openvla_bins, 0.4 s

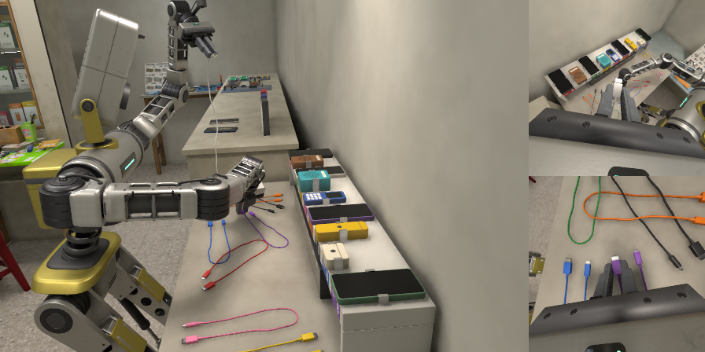R -75 111 1281, -17 66 74, 89 -21 40, 15. L -169 -392 1222, 56 78 -29, -73 30 -61, 15. Base. Camera 610, -6 -93 -37

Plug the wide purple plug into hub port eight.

137 86 98 131 158 139 0 128 128 128 128 128 128 0 128 128 128
